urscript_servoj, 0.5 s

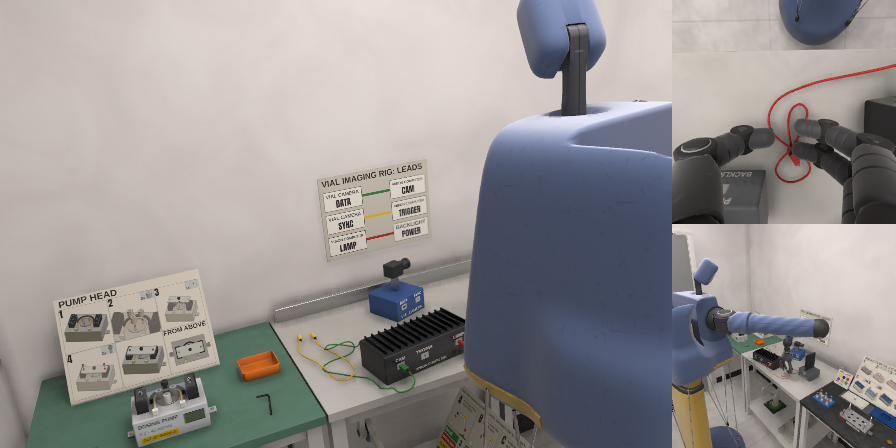R joints 96 65 -121 126 -68 -13 77, 530 -391 63, 0 0 -100, 32 95 0, 20, tips 0 -22 159, 15 20 160, -15 21 160. Torso joints 828. Base. Camera -505 833 860, 81 -52 -29, -56 -82 -11
servoj([1.6706, 1.1333, -2.1113, 2.2064, -1.1783, -0.2311, 1.3398])
rq_move(222)
set_thumb([0.000, -0.022, 0.159])
set_index([0.015, 0.020, 0.160])
set_middle([-0.015, 0.021, 0.160])
set_torso([0.828])
set_base([0.000, 0.000, 0.0000])

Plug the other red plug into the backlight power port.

servoj([1.6665, 1.2105, -2.0939, 2.1451, -1.1843, -0.2059, 1.9629])
rq_move(220)
set_index([0.015, 0.021, 0.160])
set_middle([-0.015, 0.021, 0.161])
set_base([0.000, 0.000, -0.0005])
